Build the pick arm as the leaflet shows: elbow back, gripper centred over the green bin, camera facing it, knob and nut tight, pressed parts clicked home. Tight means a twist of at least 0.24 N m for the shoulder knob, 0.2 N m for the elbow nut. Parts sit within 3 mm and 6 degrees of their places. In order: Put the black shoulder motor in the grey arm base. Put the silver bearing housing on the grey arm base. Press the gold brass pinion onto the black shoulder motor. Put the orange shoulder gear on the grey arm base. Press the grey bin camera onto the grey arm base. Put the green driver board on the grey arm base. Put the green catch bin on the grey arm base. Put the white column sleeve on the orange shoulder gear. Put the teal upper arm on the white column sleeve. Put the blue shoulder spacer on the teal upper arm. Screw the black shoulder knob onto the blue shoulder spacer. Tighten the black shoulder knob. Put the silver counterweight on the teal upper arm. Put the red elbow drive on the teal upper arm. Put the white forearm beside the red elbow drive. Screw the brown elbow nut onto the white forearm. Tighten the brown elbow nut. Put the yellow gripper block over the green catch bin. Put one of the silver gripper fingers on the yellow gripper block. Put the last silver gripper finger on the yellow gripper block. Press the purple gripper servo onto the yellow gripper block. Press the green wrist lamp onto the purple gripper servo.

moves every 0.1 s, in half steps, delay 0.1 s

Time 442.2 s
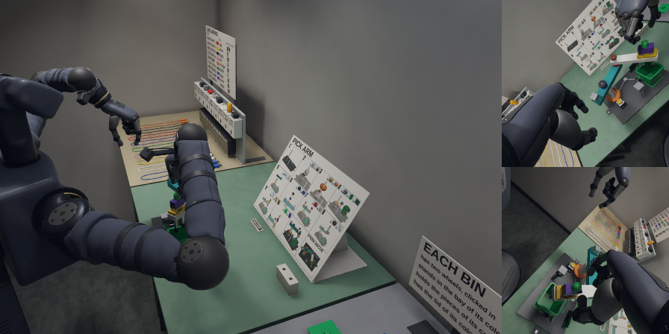C528 R453634472498600505454495589029t516516608i516578609m507544574r490540566l478540559e480618378 L407624522500600500402500482017t516476624i515430626m506457574r490460566l478461559e326594572

R511438432
R510442428499500502500
R511450425
R513460425
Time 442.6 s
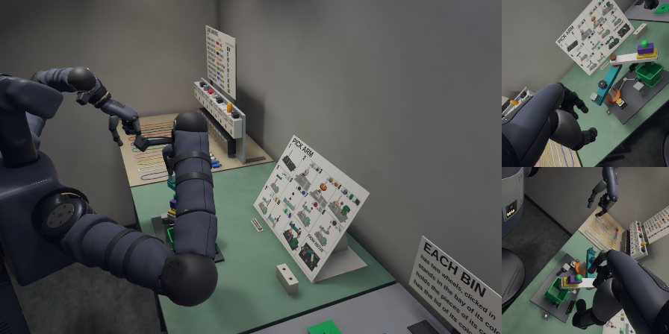C528 R455621456498600505455494589032t515514608i516579609m507544574r490540566l478540559e475619369 L407624522500600500402500482017t516476624i515430626m506457574r490460566l478461559e326594572

R510486440
R507510461
R504514483
R501506496
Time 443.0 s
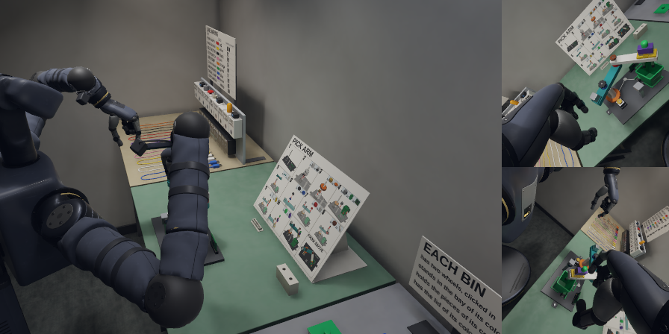C528 R457621447498600505454495589032t515514608i516579609m507544574r490540566l478540559e471623363 L407624522500600500402500482017t516476624i515430626m506457574r490460566l478461559e326594572

hold
R500500500
hold
hold
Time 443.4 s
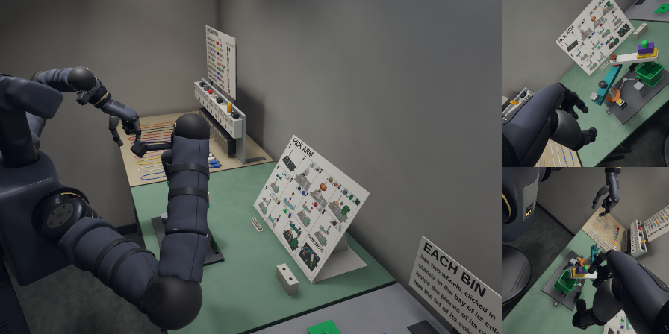C528 R457621447498600505454495589032t515514608i516579609m507544574r490540566l478540559e471623363 L407624522500600500402500482017t516476624i515430626m506457574r490460566l478461559e326594572

hold
hold
hold
hold
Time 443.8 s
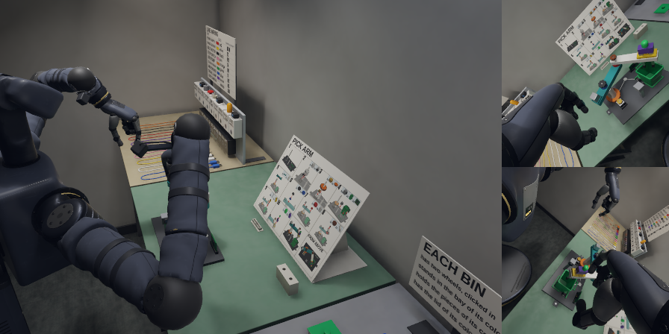C528 R457621447498600505454495589032t515514608i516579609m507544574r490540566l478540559e471623363 L407624522500600500402500482017t516476624i515430626m506457574r490460566l478461559e326594572

hold
hold
hold
hold
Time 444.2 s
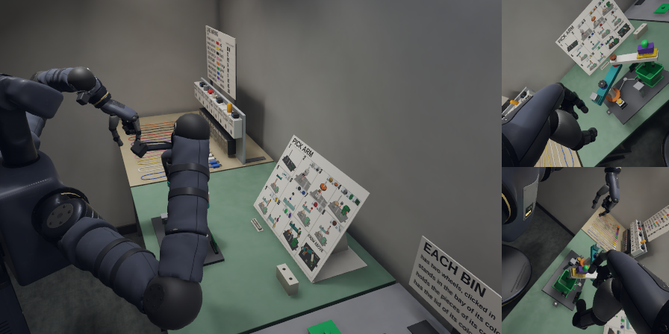C528 R457621447498600505454495589032t515514608i516579609m507544574r490540566l478540559e471623363 L407624522500600500402500482017t516476624i515430626m506457574r490460566l478461559e326594572

done
